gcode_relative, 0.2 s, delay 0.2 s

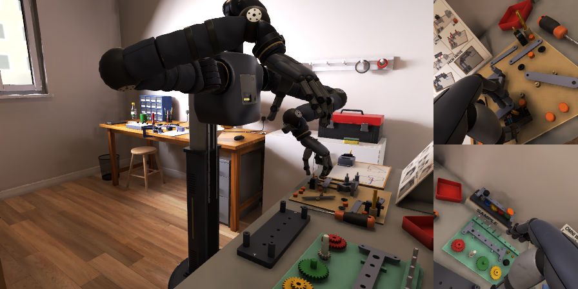R 448 -377 315, 0 0 -100, 100 0 0, 96, tips 15 -12 123, 21 106 124, 4 106 125, -13 107 122, -28 104 102. L 388 32 63, 0 0 -100, -100 1 0, 32, tips 15 -23 124, 23 -70 125, 7 -71 126, -10 -40 66, -21 -39 60. Base. Camera 643 -944 388, -57 79 -22, 81 58 0

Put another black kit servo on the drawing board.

T2 G91 G1 X-1.0 Y-0.5 Z-4.1 A0.0 B0.0 C0.0 S32.8
